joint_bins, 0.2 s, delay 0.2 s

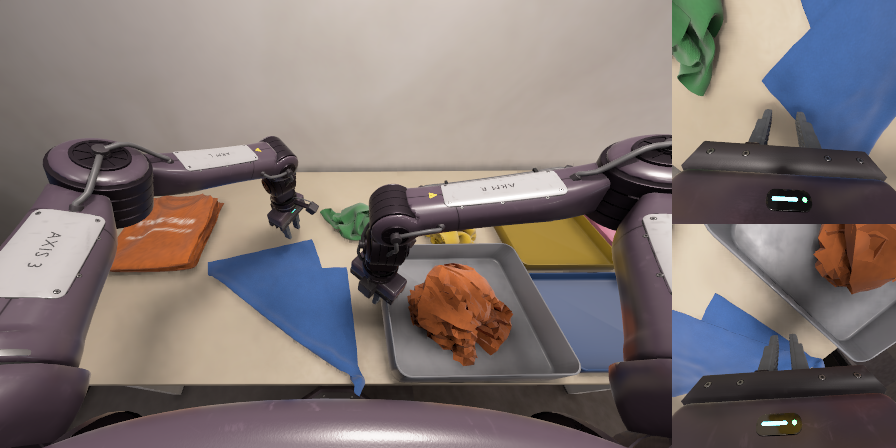R joints 96 29 -110 117 -73 -3 40, 370 -96 125, -1 0 -100, -69 -72 0, 15. L joints 92 17 -118 63 -64 13 20, 598 129 91, 4 0 -100, -87 49 -3, 34. Torso joints 771. Base. Head 0 50. Camera 132 -14 681, 64 1 -77, 0 -100 -1

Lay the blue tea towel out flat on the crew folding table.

132 122 122 118 135 133 149 30 127 125 128 125 127 129 129 79 129 128 128 128 128 128
